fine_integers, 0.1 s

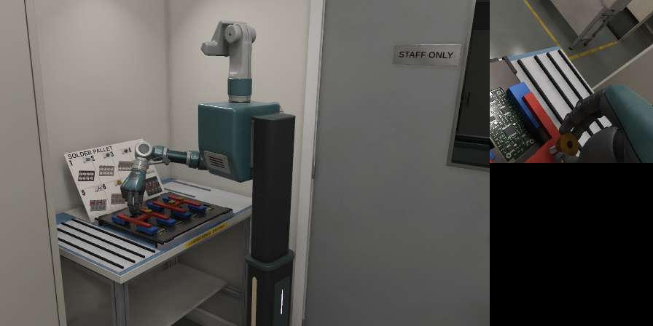R 454 134 99, -3 4 -100, -57 82 5, 19, tips 15 29 124, 24 61 125, 6 64 126, -10 43 56, -22 42 51. Base. Camera -848 903 669, 67 -70 -26, -71 -70 2
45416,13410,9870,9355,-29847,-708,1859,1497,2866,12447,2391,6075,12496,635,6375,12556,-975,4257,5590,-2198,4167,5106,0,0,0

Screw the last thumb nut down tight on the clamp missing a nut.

45338,13343,9544,9327,-29823,-710,388,1497,3766,12247,2290,5776,12397,634,5775,12356,-990,4198,5629,-2156,4142,5141,1,-4,1
